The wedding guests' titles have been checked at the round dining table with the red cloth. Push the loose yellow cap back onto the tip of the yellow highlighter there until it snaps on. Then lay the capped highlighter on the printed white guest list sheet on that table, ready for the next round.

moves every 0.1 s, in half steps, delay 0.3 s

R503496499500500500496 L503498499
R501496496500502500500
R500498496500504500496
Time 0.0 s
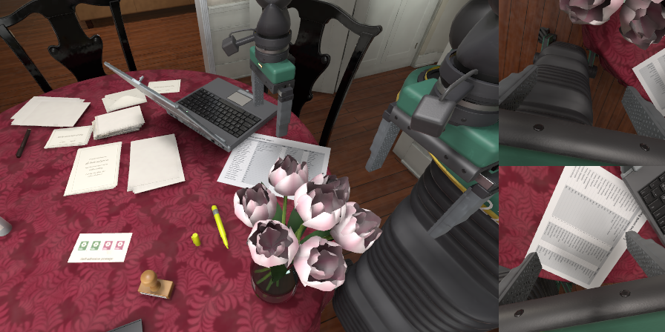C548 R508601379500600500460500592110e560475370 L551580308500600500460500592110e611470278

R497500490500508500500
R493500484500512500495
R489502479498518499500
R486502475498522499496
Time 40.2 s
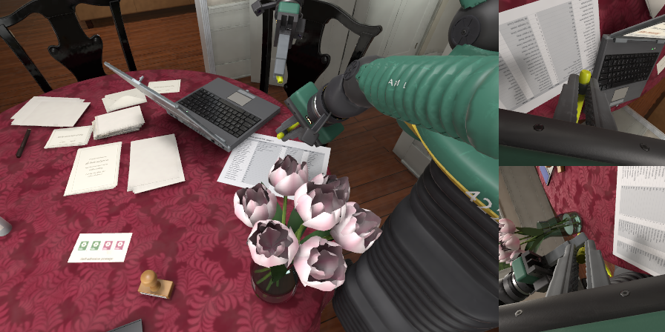C548 R515586400483555418500583556011e571495420 L516607373464580549440440553011e559521270

R523486496496508500500 L515480495509480476500
R524486494494510500500 L515480495507480477500
R522486494493510502500 L515482495507482477500
R521488495495508502500 L516480498507482477500e497512490
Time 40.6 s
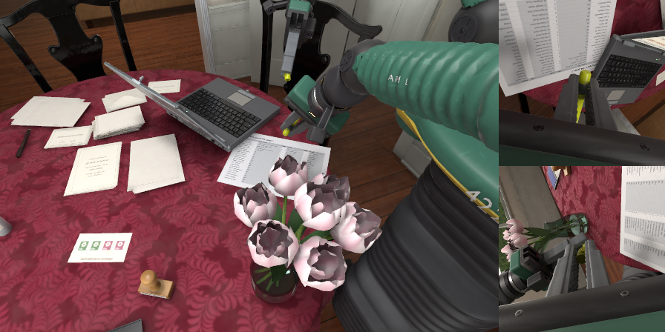C548 R519584399477552417502585553011e576493419 L519603372471582549424450540011e560520268

R521488495495508502500 L516480498508482475500
R521488495493508502500 L514482497507482477500
R519488497494508500500 L511482498508484480500
R517488496496506500500 L511482498507486481500
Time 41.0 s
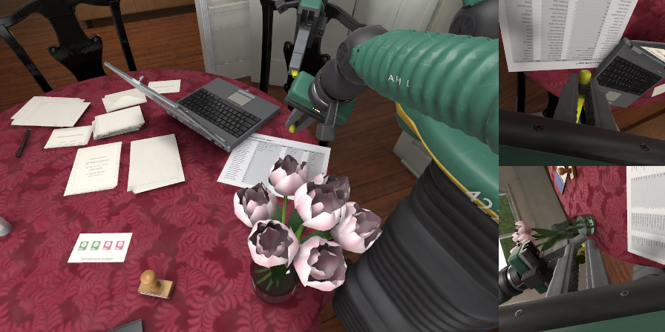C548 R523582398471548417505587549011e580491419 L522599372479584550411463526011e560521266

R516490498497506501500 L510484497505488483500
R514492497497506501500 L507486498503490486500
R511494498 L507490498504492491500
R509494499497502501500
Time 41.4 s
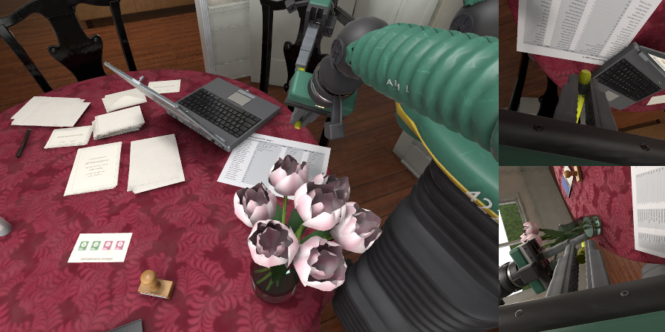C548 R527580398466544417507589545011e584489418 L524596371486584552404476513011e560522263

L504496500501498498500
hold
hold
hold
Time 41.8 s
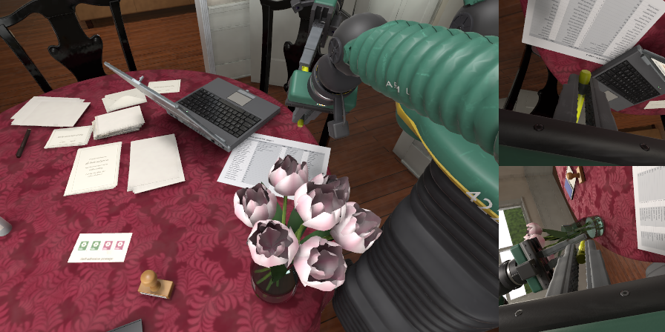C548 R528580398463543417508590543011e586488417 L525595371489584553402482508011e560522262

R502498494
R503498493
R501498492
R501500492
R502500490
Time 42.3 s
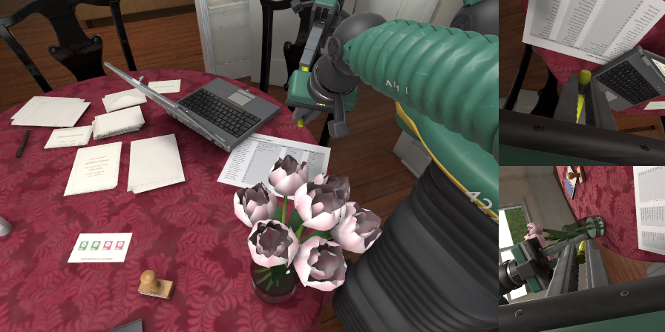C548 R528580397463543417508590543011e586488417 L525595371489584553402482508011e560522263

R500498489
R500498489
hold
R503498497
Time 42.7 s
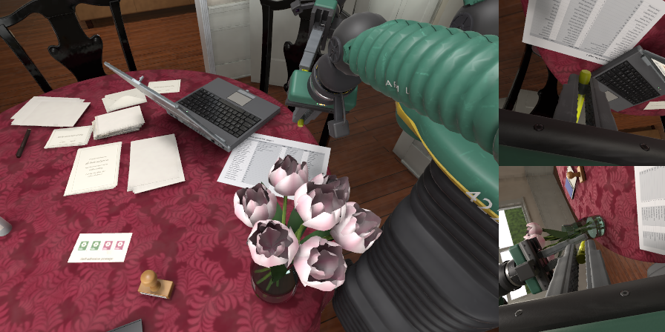C548 R528580395463543417508590543011e585488417 L525595371489584553402482508011e560522263

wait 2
R503498497
R502498494
R502500494
R502500494
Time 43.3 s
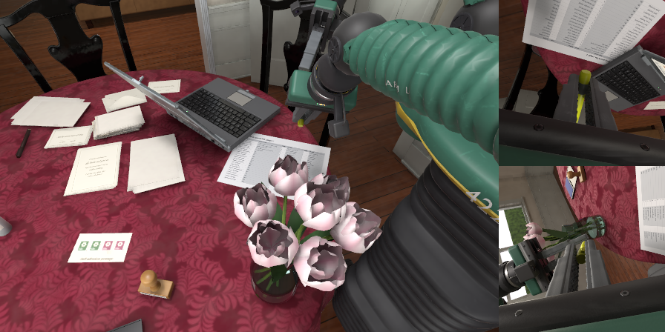C548 R528581394463543417508590543011e585488417 L525595371489584553402482508011e560522263

R503500493
R503500493
R503500493
R501500492
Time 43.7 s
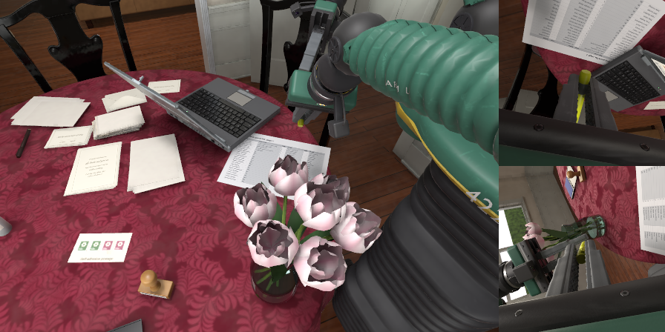C548 R528581393463543417508590543011e585488417 L525595371489584553402482508011e560522263

R501500492
R503500493
R503500493
R503500493
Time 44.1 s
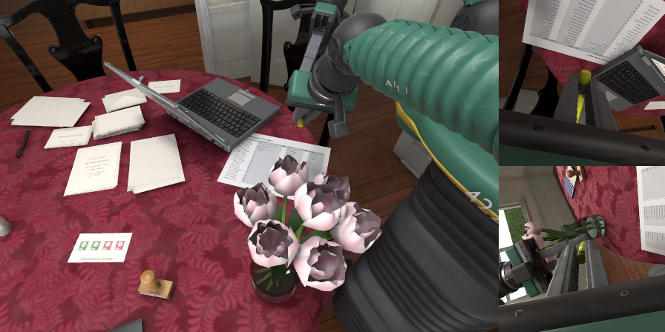C548 R528582392463543417508590543011e585488417 L525595371489584553402482508011e560522263

R503500493
R503500493
R503498493
R502498494
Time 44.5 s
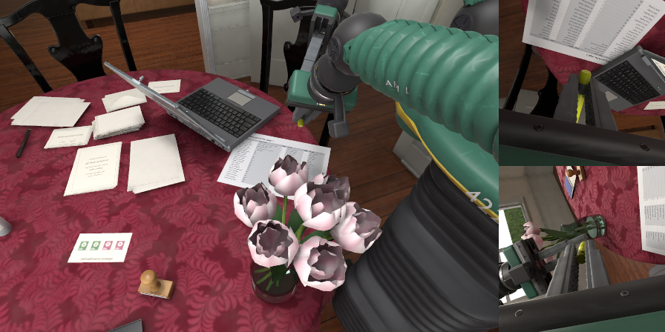C548 R528583390463543417508590543011e585488417 L525595371489584553402482508011e560522263

R500498494
R500498494
R500498494
R501498496
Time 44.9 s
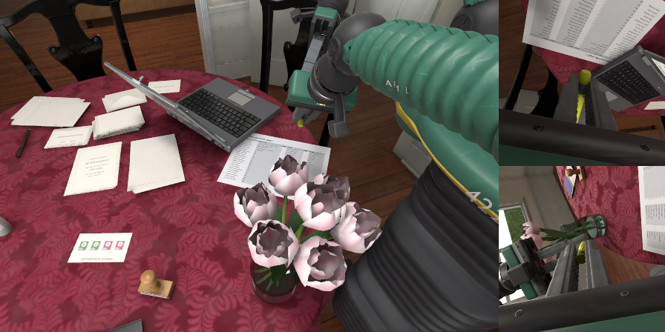C548 R528583389463543417508590543011e585488417 L525595371489584553402482508011e560522263

R503498497
R503498497
R501498496
R502498494
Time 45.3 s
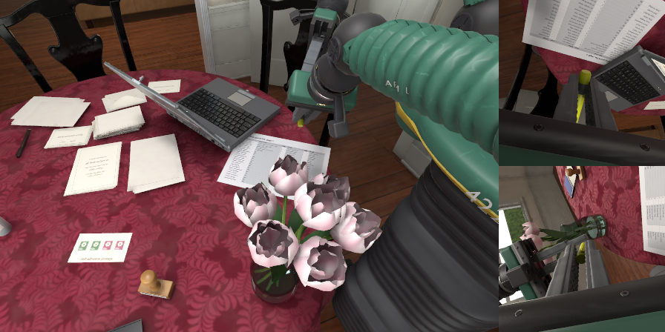C548 R527583388463543417508590543011e584488417 L525595371489584553402482508011e560522263

hold
R503498497
R503500497
hold
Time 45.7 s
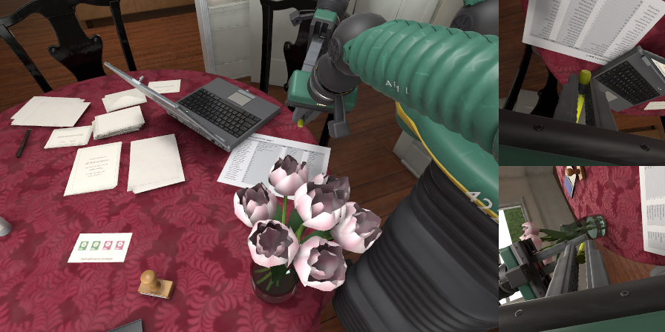C548 R527584388463543417508590543011e584488417 L525595371489584553402482508011e560522263

R502498494
R503498493
hold
R503498493
